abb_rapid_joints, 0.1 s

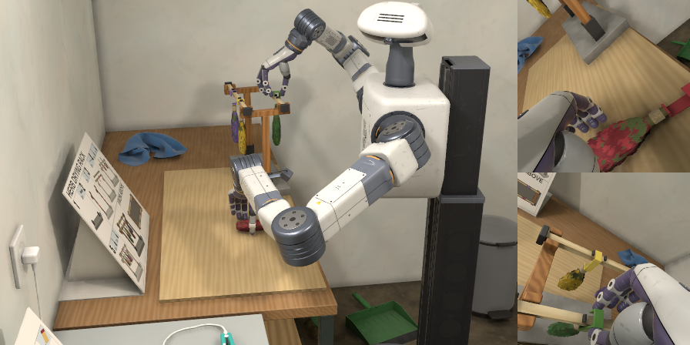R joints 136 81 -91 136 95 -97 58, 366 -303 300, -2 -1 -100, 100 -7 -2, 24, tips 14 28 125, 22 59 125, 4 76 126, -13 77 122, -27 79 109. L joints 63 42 -73 117 78 -60 -12, 432 34 28, 0 0 -100, -14 99 0, 69, tips 15 -5 124, 21 -89 125, 4 -89 125, -13 -90 122, -28 -91 108. Torso joints 606. Base. Camera 336 1700 827, 4 -93 -37, -100 -4 -2
T_ROB_R: MoveAbsJ [135.8,81.2,-91.5,136.0,95.3,-97.3,57.9], vmax, fine, tool0;
T_ROB_R: g_MoveTo 24.4;
T_ROB_R: Set_thumb [14.3,27.9,124.7];
T_ROB_R: Set_index [22.4,58.6,125.4];
T_ROB_R: Set_middle [3.5,76.1,125.5];
T_ROB_R: Set_ring [-12.9,77.2,122.1];
T_ROB_R: Set_little [-27.3,78.5,109.4];
T_ROB_L: MoveAbsJ [62.9,41.5,-73.4,116.8,78.5,-60.4,-12.2], vmax, fine, tool0;
T_ROB_L: g_MoveTo 69.0;
T_ROB_L: Set_thumb [15.5,-4.9,124.4];
T_ROB_L: Set_index [20.6,-88.7,125.2];
T_ROB_L: Set_middle [4.0,-89.0,125.4];
T_ROB_L: Set_ring [-12.5,-89.6,121.6];
T_ROB_L: Set_little [-27.9,-90.8,108.3];
Set_torso [606.4];
Set_base [0.0,0.0,0.0];

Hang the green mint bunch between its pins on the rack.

T_ROB_R: MoveAbsJ [134.6,82.2,-92.0,137.4,93.9,-96.1,58.3], vmax, fine, tool0;
T_ROB_R: g_MoveTo 9.7;
T_ROB_R: Set_thumb [17.3,42.5,121.0];
T_ROB_R: Set_index [20.8,45.9,120.5];
T_ROB_R: Set_middle [3.5,76.8,125.5];
T_ROB_R: Set_ring [-13.0,77.9,122.1];
T_ROB_R: Set_little [-27.5,78.6,108.7];
T_ROB_L: g_MoveTo 68.8;
T_ROB_L: Set_thumb [15.8,-4.3,124.7];
T_ROB_L: Set_index [20.5,-88.0,125.3];
T_ROB_L: Set_middle [4.1,-89.1,125.0];
T_ROB_L: Set_ring [-12.6,-89.5,121.6];
T_ROB_L: Set_little [-27.9,-91.7,108.3];
Set_base [0.0,0.1,0.0];
